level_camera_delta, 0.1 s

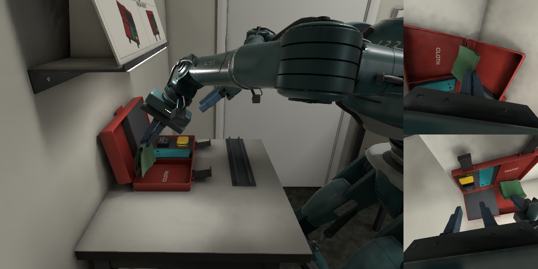R 4 232 723, -76 65 2, -2 1 -100, 40. L -140 271 559, -59 81 2, -81 -59 3, 2. Base. Camera 378, 0 42 91, 100 1 0

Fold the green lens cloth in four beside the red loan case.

L492509501500500500501 B500500500
